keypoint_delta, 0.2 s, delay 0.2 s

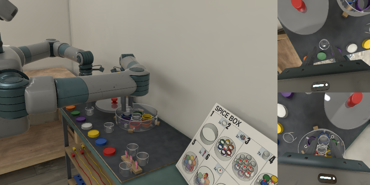R -50 574 1282, 0 100 0, 59 0 81, 47. L -271 573 1323, 0 100 0, 40 0 -92, 62. Base. Camera 646, 1 35 94, 100 -2 0

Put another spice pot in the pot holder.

R501501498507501508494501491 L501500499 B500500500
